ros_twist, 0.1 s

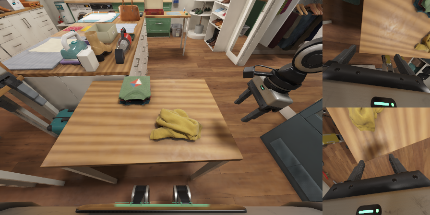R 366 -299 965, 8 16 -98, 99 -11 6, 70. L 348 440 1014, -1 -22 -98, 5 -97 22, 110. Base. Head 0 50. Camera 117 0 1274, 64 0 -77, 0 -100 0

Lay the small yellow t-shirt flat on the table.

right_twist: {linear: {x: 0.000, y: 0.000, z: 0.000}, angular: {x: 0.00, y: 0.00, z: 0.00}}
right_gripper: {position: 0.070}
left_twist: {linear: {x: 0.031, y: -0.152, z: -0.176}, angular: {x: -0.42, y: 0.03, z: -0.28}}
left_gripper: {position: 0.110}
cmd_vel: {linear: {x: 0.000, y: 0.000}, angular: {z: 0.00}}
head: {pan: 0.00, tilt: 0.00}
